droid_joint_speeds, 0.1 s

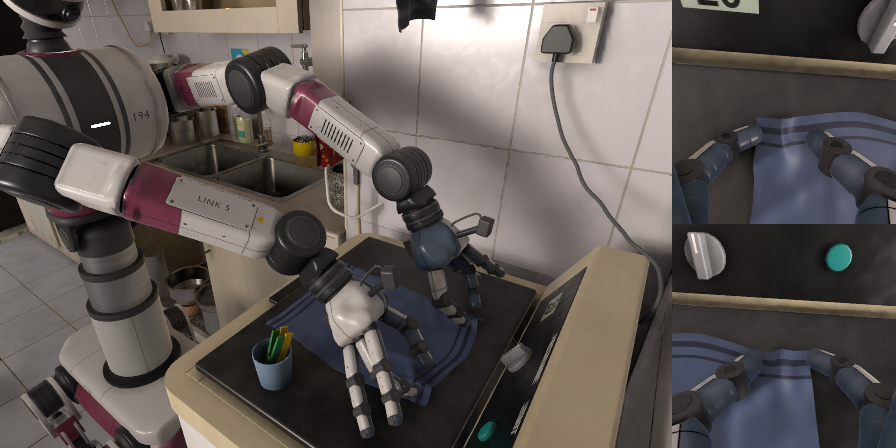R joints 96 -8 46 44 -111 -33 164, 816 27 30, 78 8 -62, 14 -99 5, 34, tips 0 -26 145, 23 99 132, 0 25 146, -23 103 129. L joints 106 -8 -9 41 13 -31 89, 820 189 33, 53 -1 -84, -1 -100 1, 33, tips 0 26 145, 23 -98 133, 0 -25 147, -23 -98 133. Torso joints 246. Camera 988 -352 459, -55 70 -46, 80 60 -3

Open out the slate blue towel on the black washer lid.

[0.26, 0.25, 0.16, 0.35, 0.48, 0.10, -0.73, 0.73, 0.000, 0.000, 0.000, 0.000, 0.000, 0.000, 0.000, 0.000, 0.000, 0.000, 0.000, 0.000, 0.20, 0.09, 0.16, 0.06, -0.08, -0.30, -0.42, 0.74, 0.000, 0.000, 0.000, 0.000, 0.000, 0.000, 0.000, 0.000, 0.000, 0.000, 0.000, 0.000, 0.000]
